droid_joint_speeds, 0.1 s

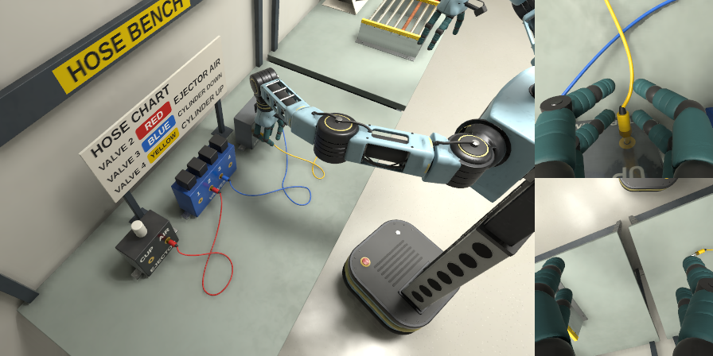R joints 103 47 -69 108 -71 115 157, 404 -178 315, 0 0 -100, 0 100 0, 112, tips 19 -66 131, 19 66 131, -19 66 131, -19 -66 131. L joints 89 42 -100 53 -81 87 114, 570 363 69, -12 -3 -99, -22 98 0, 16, tips 19 16 131, 19 -16 131, -19 -17 131, -19 17 131. Torso joints 706. Base. Camera 0 843 913, 44 -36 -82, -63 -78 1

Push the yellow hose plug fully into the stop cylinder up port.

[0.00, 0.00, 0.00, 0.00, 0.00, 0.00, 0.00, 0.00, 0.000, 0.000, 0.000, 0.000, 0.000, 0.000, 0.000, 0.000, 0.000, 0.000, 0.000, 0.000, 0.03, 0.27, -0.04, 0.54, -0.21, -0.34, 0.69, 0.85, 0.000, 0.000, 0.000, 0.000, 0.000, 0.000, 0.000, 0.000, 0.000, 0.000, 0.000, 0.000, 0.000, 0.000, 0.000, 0.00]
